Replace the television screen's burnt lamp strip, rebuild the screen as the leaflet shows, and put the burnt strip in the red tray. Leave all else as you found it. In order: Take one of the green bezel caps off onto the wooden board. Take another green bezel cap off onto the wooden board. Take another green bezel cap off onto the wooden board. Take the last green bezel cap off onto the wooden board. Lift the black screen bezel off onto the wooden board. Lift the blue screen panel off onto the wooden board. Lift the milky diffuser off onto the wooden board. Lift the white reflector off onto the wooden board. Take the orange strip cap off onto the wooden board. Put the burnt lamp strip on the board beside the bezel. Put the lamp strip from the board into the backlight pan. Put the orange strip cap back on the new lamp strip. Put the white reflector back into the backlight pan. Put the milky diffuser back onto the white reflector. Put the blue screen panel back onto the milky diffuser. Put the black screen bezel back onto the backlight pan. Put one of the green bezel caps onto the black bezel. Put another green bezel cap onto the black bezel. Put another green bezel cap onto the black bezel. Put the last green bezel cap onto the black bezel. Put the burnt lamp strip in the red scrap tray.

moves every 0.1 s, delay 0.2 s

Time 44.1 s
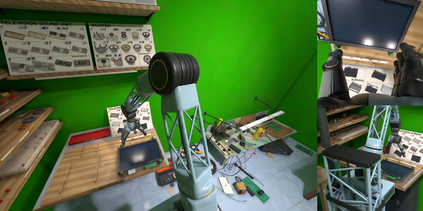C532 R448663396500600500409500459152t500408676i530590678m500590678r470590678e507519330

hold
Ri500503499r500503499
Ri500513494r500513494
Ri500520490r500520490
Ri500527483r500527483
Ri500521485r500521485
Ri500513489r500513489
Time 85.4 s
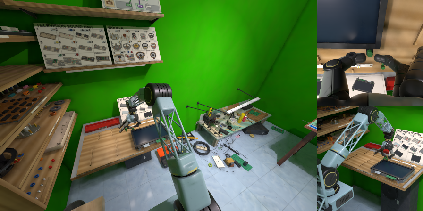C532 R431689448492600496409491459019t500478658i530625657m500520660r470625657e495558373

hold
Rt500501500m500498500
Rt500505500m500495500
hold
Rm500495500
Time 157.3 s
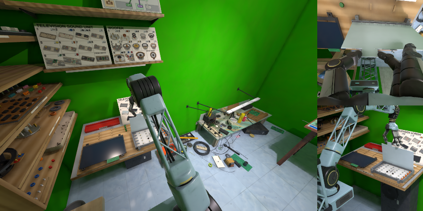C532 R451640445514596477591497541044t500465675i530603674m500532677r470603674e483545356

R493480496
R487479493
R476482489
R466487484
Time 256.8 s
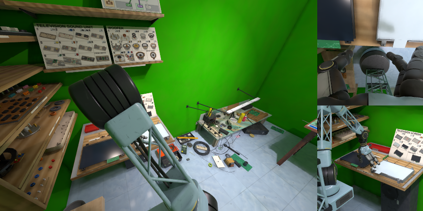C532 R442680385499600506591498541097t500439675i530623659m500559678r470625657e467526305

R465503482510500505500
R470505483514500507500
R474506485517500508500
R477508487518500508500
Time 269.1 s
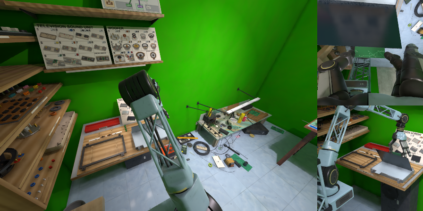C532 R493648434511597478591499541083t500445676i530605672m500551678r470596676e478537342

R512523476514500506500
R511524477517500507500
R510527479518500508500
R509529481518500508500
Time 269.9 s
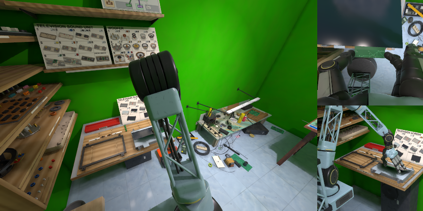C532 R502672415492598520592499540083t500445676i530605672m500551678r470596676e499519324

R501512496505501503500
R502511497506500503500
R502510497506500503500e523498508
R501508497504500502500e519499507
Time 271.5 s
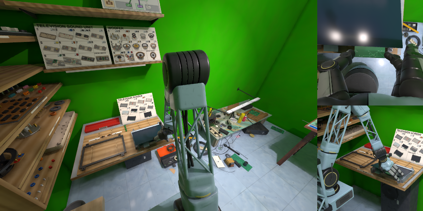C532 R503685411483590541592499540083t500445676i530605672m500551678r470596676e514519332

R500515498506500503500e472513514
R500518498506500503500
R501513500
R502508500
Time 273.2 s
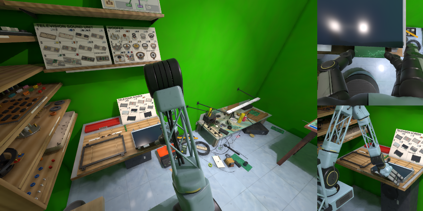C532 R504693411480585549592498540083t500445676i530605672m500551678r470596676e500526340

Rt500499500
Rm500500501
Rt500497500m500503500
Rt500496500m500503500
hold
Rt500499500i500509494r500512493
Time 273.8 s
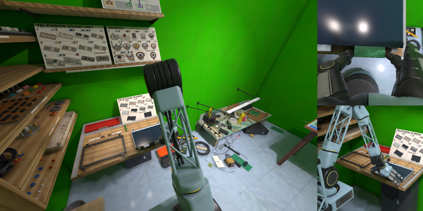C532 R504694411480585549592498540091t500441676i530604673m500555678r470596676e499527340

Rt500501500i500512492r500517490
Ri500516488r500522486
Ri500510492r500517488
Ri500509493r500511491
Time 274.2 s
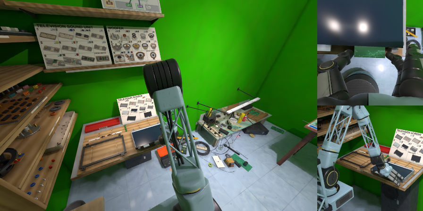C532 R504694411480585549592498540093t500440675i530612667m500556678r470608669e499527340

Rt500501500i500506495r500506495
R501499497r500504497
R502499494
R505499490i500501499
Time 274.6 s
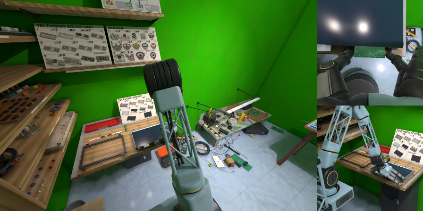C532 R504694411480585549592498540093t500440676i530623659m500556678r470622659e499527340

R507500488498500500500
R509500490495500499500
R509500497491500497500
R509500503489500496500
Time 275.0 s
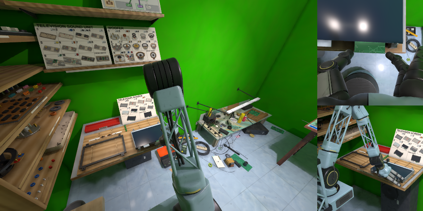C532 R506693407480585548592498540093t500440676i530624657m500556678r470625657e501525339

R508500504490500497500e530495502
R505500503493499498500
R503500502495499498500
R504499504496500498500e518499503
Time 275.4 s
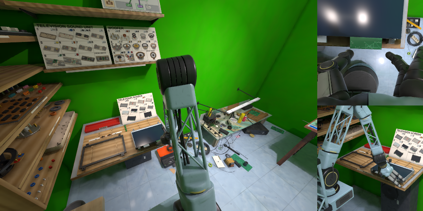C532 R509694406484592537592500540093t500440676i530624657m500556678r470625657e511523339

R504499506497500499500e504501502
R502500504496500499500e490503502
R502501501495500498500e482503501
R503500503495500498500
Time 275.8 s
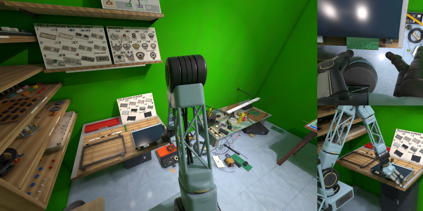C532 R511693408487594531591500540093t500440676i530624657m500556678r470625657e515523340

R503501506496500498500
R501500509497500498500
R499501509
R498501508
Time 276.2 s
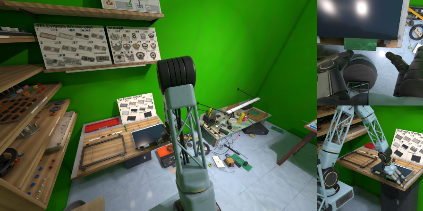C532 R512694410489596525591500541093t500440676i530624657m500556678r470625657e507525341

R499501506
R499501505t500501501
hold
R499501502
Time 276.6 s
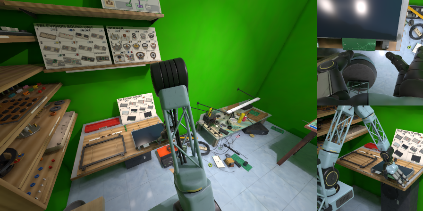C532 R512694413490597524591500541093t500440676i530624657m500556678r470625657e505526342

Rt500502500
hold
hold
R500498500
R501495499
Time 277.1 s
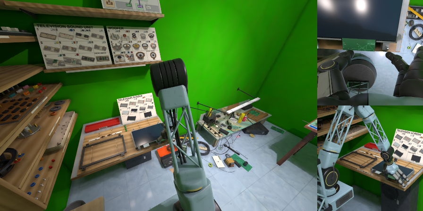C532 R511694413490597524591500541092t500441676i530624657m500556678r470625657e505526342

R501488498
R499482496500499500500
R492476495500497500500t500500499
R484474495499495499500t500499500
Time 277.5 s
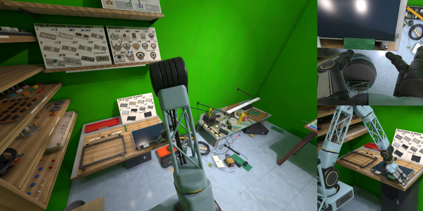C532 R512691413490597524591500541092t500442676i530625657m500556678r470625657e504525340

R472477495499491498500t500499500
R461483495499487497500
R453491495499484497500
R448497494499482497500
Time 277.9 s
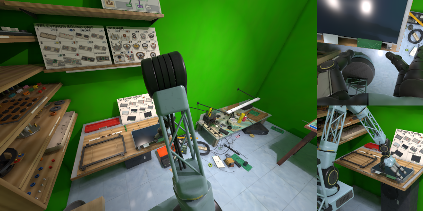C532 R500680410489597522585498553092t500441676i530625657m500556678r470625657e498520327

R446500493499482497500
R445499493499482497500
R444499492499482497500
R444499492499481497500
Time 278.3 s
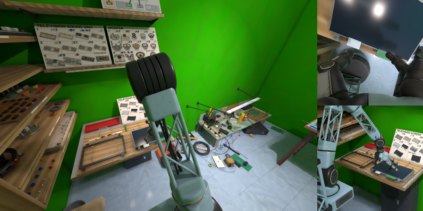C532 R478679407489598517568495573092t500441676i530625657m500556678r470625657e489521323

R445500493499481497500e474509493
R446500494498482497500
R446500494499482497500
R447501493499482497500
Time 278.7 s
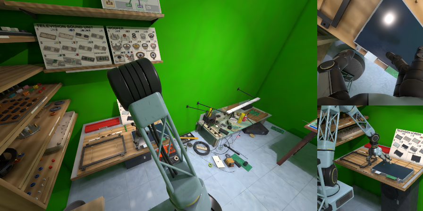C532 R454679404490599512545494589092t500441676i530625657m500556678r470625657e478525319

R446500492499482497500
R443499492499482497500
R443499492499482498500
R445500493499482498500
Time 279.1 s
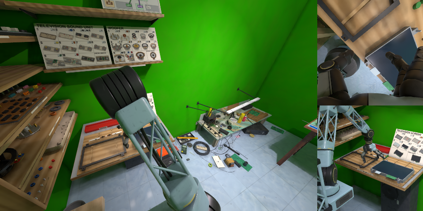C532 R434679401492599509523493597092t500441676i530625657m500556678r470625657e470528318

R446500494499482497500
R445500494499481497500e475519500
R445501494499481497500e475521501
R446501495499482498500e476522503
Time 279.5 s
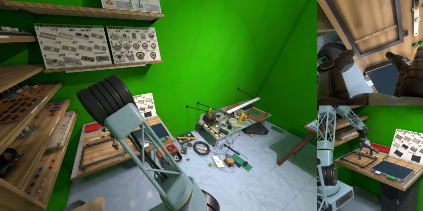C532 R410679398495600505496494600092t500441676i530625657m500556678r470625657e461535317

R449504495499484498500
R454507494499485498500
R464512496499488499500
R475513497500492500500
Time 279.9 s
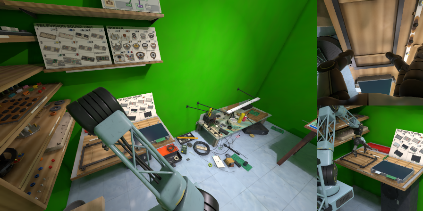C532 R386681395499600502468497595092t500441676i530625657m500556678r470625657e448547319

R486511499500496500500
R492508499500498500500
hold
R500501500
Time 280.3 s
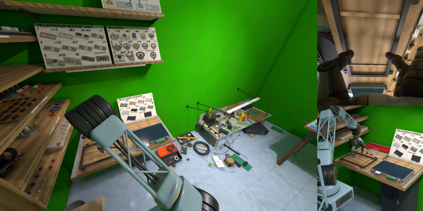C532 R378685394500600502460498592092t500441676i530625657m500556678r470625657e444552320

hold
hold
Rm500501500
Rt500490500i500499500m500510500r500499500
Rt500469497i500497502m500531497
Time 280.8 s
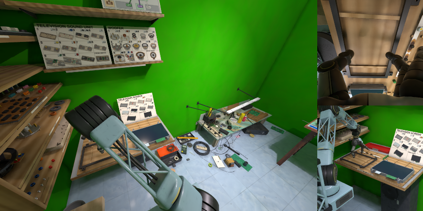C532 R378686394499600502460498592092t500441676i530625657m500556678r470625657e443553321

Rt500454489i500496502m500544490r500499500
Rt500454483i500496502m500548483r500496502
Rt500467483m500533485
Rt500480488i500499500m500518490
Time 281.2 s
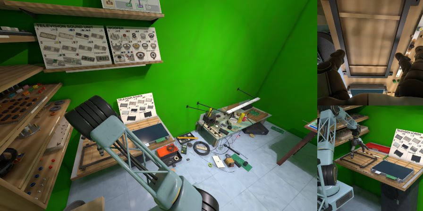C532 R378686394499600502460498592152t500400669i530620660m500601670r470622659e443553321

Rt500491494
Rt500495496
hold
hold
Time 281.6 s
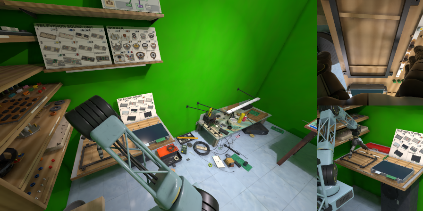C532 R378686394499600502460498592152t500383659i530618660m500618661r470619660e443553321

R500506500500499500500
R501512500
R501520500
R501524500
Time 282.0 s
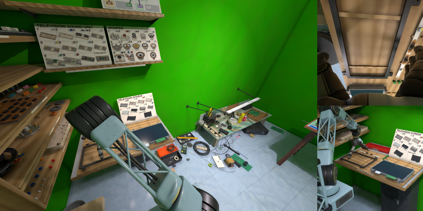C532 R378688394499600502459498591152t500380656i530618660m500618660r470619660e442554321

R501523500
R501519499
R501515499
R500512499
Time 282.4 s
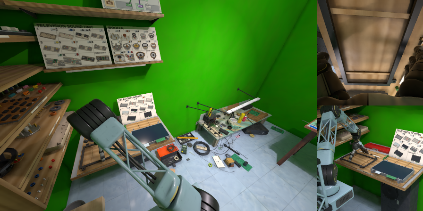C532 R378697394500600501459498591152t500380656i530618660m500618660r470619660e440557323

R500508499
R501505499
R501503500
hold
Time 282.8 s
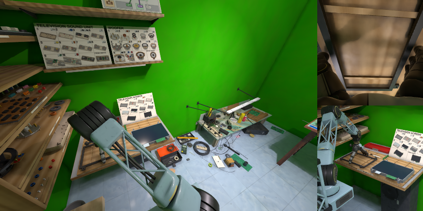C532 R378701393499600502459498591152t500380656i530618660m500618660r470619660e439560324

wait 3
Rt500502502i500498501m500498501r500498501
Rt500505505i500494503m500494503r500494503
Rt500508507i500491505m500491505r500491505
Rt500507506i500489507m500495503r500489507
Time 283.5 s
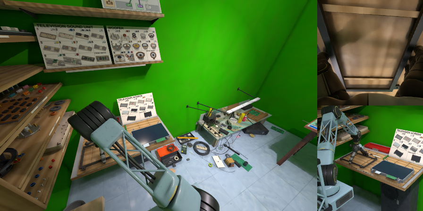C532 R379702393499600502459498591152t500381657i530617661m500617661r470617661e439560324

Rt500509506i500498502m500498502r500499501
Rt500518511i500494504m500494504r500495503
R500501500t500527515i500489507m500488507r500490506
Rt500526514i500487507r500488507
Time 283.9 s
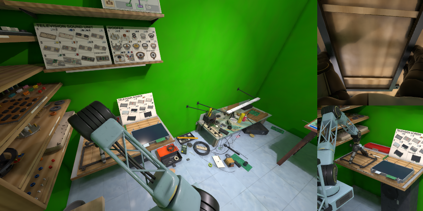C532 R379702393499600502459498591152t500383659i530614663m500614663r470614663e439560325

Ri500486507m500487507r500487507
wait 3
R500500500
R500498500
R501493500
R502486501
R506477504
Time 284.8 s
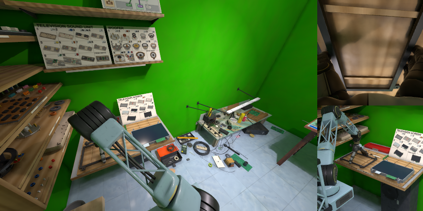C532 R379701393499600501459498591152t500385660i530613663m500613663r470613663e439559324

R511471506
R522471509e515480497
R531475512
R539484516
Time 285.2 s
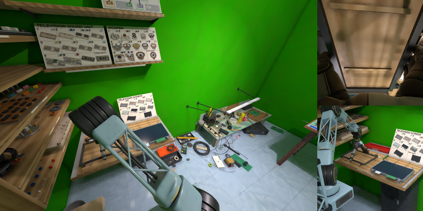C532 R382691395499600502459498591152t500385660i530613663m500613663r470613663e443555323

R545492520
R549498522
R551500523t500524513i500487508m500487508
R551500523
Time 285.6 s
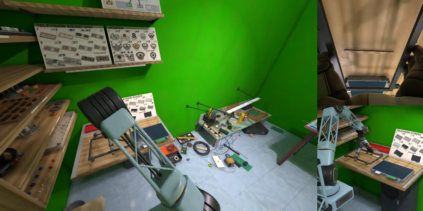C532 R402686404499600502459498591152t500385660i530613663m500613663r470613663e454545327

R550499522
R548499521e518493513
R548499521e518494512
R549500521e519495514
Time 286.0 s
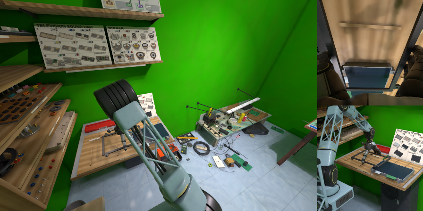C532 R423686413499600502459498591152t500385660i530613663m500613663r470613663e463541333

R550500520
R549499520
R548499520500501499500
R548498520t500523513i500486508m500486508r500487508
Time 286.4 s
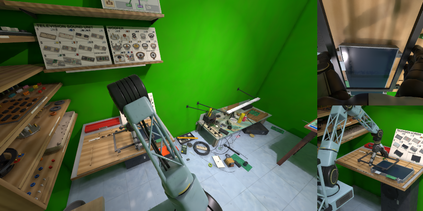C532 R443686422499600502459498591152t500385660i530613663m500613663r470613663e472539340

R548498520
R546501519
R542504518
R533507514
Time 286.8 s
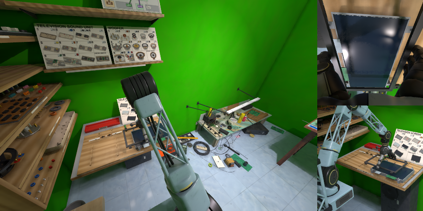C532 R461686430500600502459498591152t500385660i530613663m500613663r470613663e479538344

R523508510e507505511
R512508505e502505507
R505506501e499504503
Re499501501
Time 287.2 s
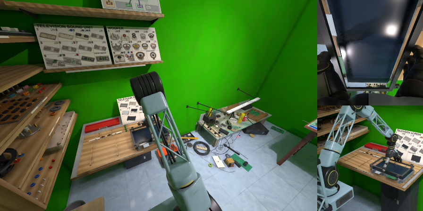C532 R474689435500600501460499591152t500385660i530613663m500613663r470613663e485540351

R500500500
hold
hold
hold
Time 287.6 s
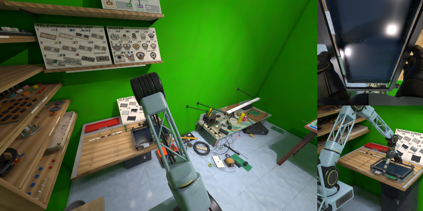C532 R474690435500600502460498591152t500385660i530613663m500613663r470613663e485541352

R500501500500500501500
R500504501
R500506501
R500505500t500522512
R500505499
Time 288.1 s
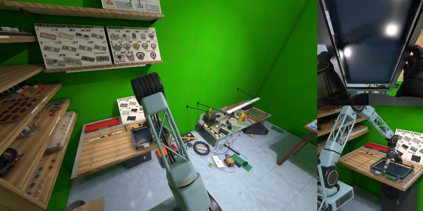C532 R474691436499600502460498591152t500385660i530613663m500613663r470613663e485541352

R500505499
R500506500
R500506500
R500506500
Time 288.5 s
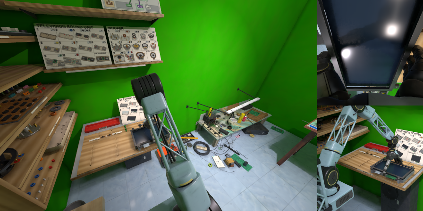C532 R474694436499600501459498591152t500385660i530613663m500613663r470613663e485542353

R500505500
hold
hold
R500500500
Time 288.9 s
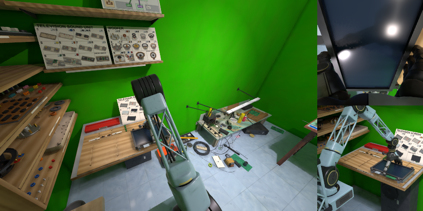C532 R474696436499600502459498591152t500384659i530613664m500613664r470613664e485543355

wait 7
Rt500515509i500491505m500491505r500491505
Rt500504503i500497502m500497502r500497502
Rt500499500i500501500m500501500r500501500
Rt500500499m500501500r500501500
Rt500500499i500501499m500501499r500501499
Rt500499499i500501499m500501499r500501499
Rt500498498i500502499m500502499r500502499
hold
Rt500499499
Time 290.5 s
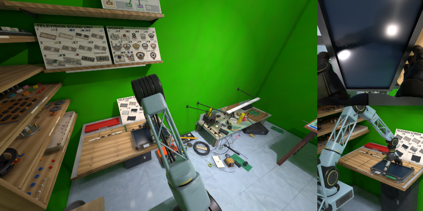C532 R474696436499600502460498591152t500381657i530616662m500616662r470617662e485543355

Ri500501499m500501499r500501499
Ri500501499
R500499500i500502499m500501499r500501499
R500497500m500501499r500501499
R500494500
R500488500
R500483500
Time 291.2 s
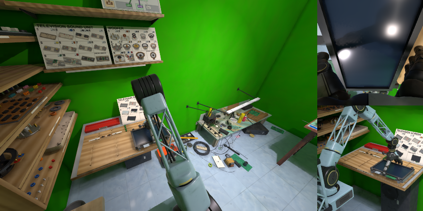C532 R474695436499600502460498591152t500380656i530619660m500618660r470618660e485543355

R500479500
R500478499
R500481500
R501486499
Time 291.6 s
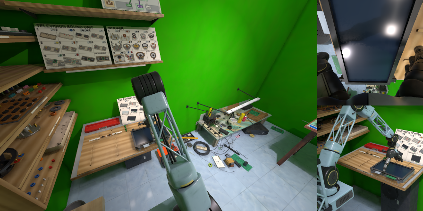C532 R474688436499600502460498591152t500381656i530619660m500618660r470618660e486540351

R500493500
hold
hold
hold
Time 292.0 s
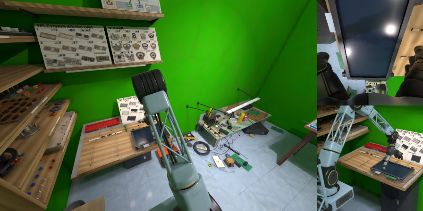C532 R474683436499600502460498591152t500381656i530619660m500618660r470618660e487537349

hold
Rt500504504i500501499m500496503r500502499
Rt500513511i500503498m500487510r500504498
Rt500522517i500505497m500478515r500501500
Rt500523516i500503498m500477514r500504498
